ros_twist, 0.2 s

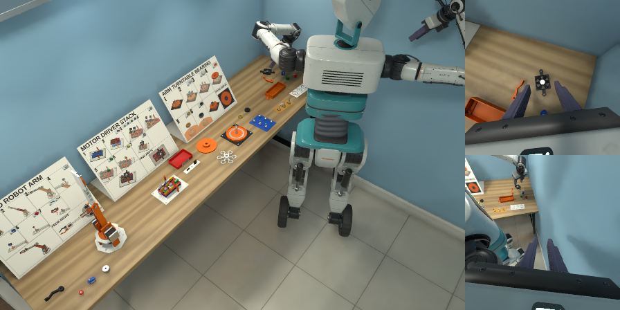R 211 -312 482, 44 37 -82, 64 -77 0, 25. L 546 369 72, 0 47 -88, 100 0 0, 64. Base. Camera -1496 154 1403, 67 17 -72, 20 -98 -4

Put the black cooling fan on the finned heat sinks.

right_twist: {linear: {x: 0.000, y: 0.000, z: 0.000}, angular: {x: 0.00, y: 0.00, z: 0.00}}
right_gripper: {position: 0.025}
left_twist: {linear: {x: -0.002, y: 0.026, z: -0.041}, angular: {x: 0.00, y: 0.00, z: 0.00}}
left_gripper: {position: 0.064}
cmd_vel: {linear: {x: 0.000, y: 0.000}, angular: {z: 0.00}}
